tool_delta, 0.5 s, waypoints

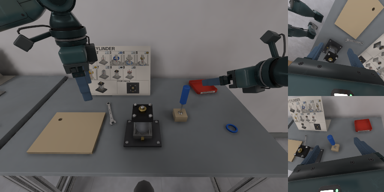R 257 216 368, -28 57 77, 94 0 34, 110. L -162 201 298, 0 100 0, -34 0 94, 78. Base. Head 0 38. Camera 496, 0 62 79, 100 0 0

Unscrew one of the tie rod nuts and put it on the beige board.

R500499500 L459494519499500612486 B499500500 E501499
